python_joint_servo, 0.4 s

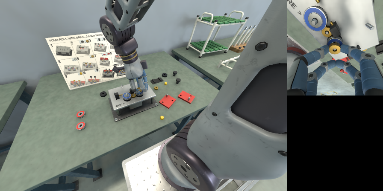R joints -15 0 130 -13 62 52, 621 28 126, -13 -24 -96, 87 -49 1, 20, tips 18 -18 146, 18 17 146, -18 7 143, -18 -4 142. Torso joints 292. Base. Head -24 48. Camera 316 158 443, 61 -27 -74, -41 -91 0
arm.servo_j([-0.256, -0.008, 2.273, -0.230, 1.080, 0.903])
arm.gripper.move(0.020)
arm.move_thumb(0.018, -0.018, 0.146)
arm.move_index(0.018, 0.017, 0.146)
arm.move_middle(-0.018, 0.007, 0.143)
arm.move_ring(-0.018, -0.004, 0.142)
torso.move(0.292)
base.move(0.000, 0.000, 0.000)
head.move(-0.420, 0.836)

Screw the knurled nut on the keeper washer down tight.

arm.servo_j([-0.147, 0.035, 2.227, -0.036, 1.156, 1.473])
arm.gripper.move(0.005)
arm.move_thumb(0.019, -0.009, 0.143)
arm.move_index(0.017, 0.005, 0.142)
arm.move_middle(-0.018, 0.006, 0.143)
head.move(-0.423, 0.836)
